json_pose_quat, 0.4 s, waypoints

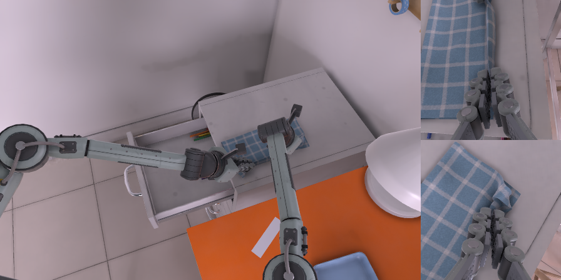R 852 -208 137, 49 -20 -85, -37 -93 0, 2. L 730 -113 136, 59 -40 -71, -56 -83 0, 2. Camera 296 -208 962, 48 24 -85, 43 -90 -1
{"right": {"position": [0.852, -0.208, 0.137], "rotation": [0.053, 0.944, -0.182, 0.271], "gripper": 0.002}, "left": {"position": [0.730, -0.113, 0.136], "rotation": [0.112, 0.884, -0.269, 0.366], "gripper": 0.002}}

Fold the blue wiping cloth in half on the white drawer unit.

{"right": {"position": [0.861, -0.196, 0.159], "gripper": 0.000}, "left": {"position": [0.742, -0.101, 0.159], "gripper": 0.000}}
